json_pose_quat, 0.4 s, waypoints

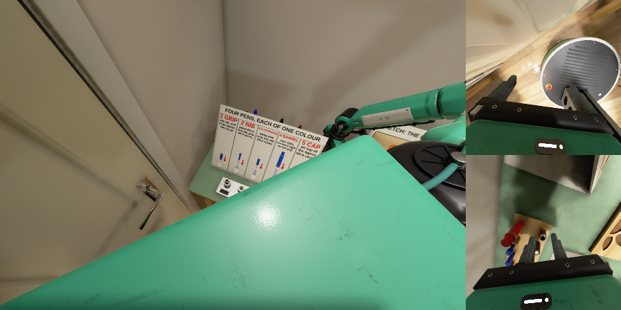R 339 -611 869, 0 1 -100, -93 36 1, 32. L 130 289 646, 0 0 -100, 0 -100 0, 110. Base. Head -26 60. Camera 112 -31 1622, 45 -22 -87, -43 -90 0
{"right": {"position": [0.339, -0.611, 0.869], "rotation": [0.001, -0.565, 0.825, 0.004], "gripper": 0.032}, "left": {"position": [0.130, 0.289, 0.646], "rotation": [0.000, -1.000, 0.000, -0.001], "gripper": 0.110}, "base": [0.000, 0.000, 0.000], "head": [-0.450, 1.050]}

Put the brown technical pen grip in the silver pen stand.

{"right": {"position": [0.339, -0.610, 0.849], "rotation": [0.000, -0.562, 0.827, -0.002]}}
